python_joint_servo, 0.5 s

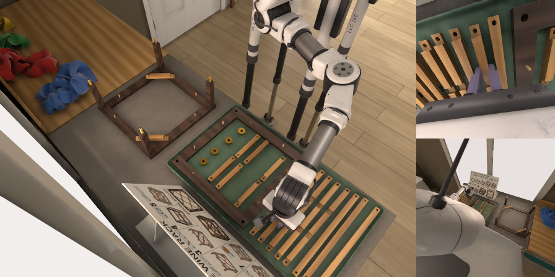R joints -76 93 102 67 82 80 11, 701 443 20, 0 0 -100, 0 -100 0, 15. Torso joints 685. Base. Camera 1024 527 934, -35 -41 -84, -72 70 -4
arm.servo_j([-1.335, 1.627, 1.778, 1.163, 1.435, 1.401, 0.188])
arm.gripper.move(0.015)
torso.move(0.685)
base.move(0.000, 0.000, 0.000)

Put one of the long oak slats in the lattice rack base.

arm.servo_j([-1.343, 1.668, 1.754, 1.174, 1.409, 1.438, 0.187])
arm.gripper.move(0.000)
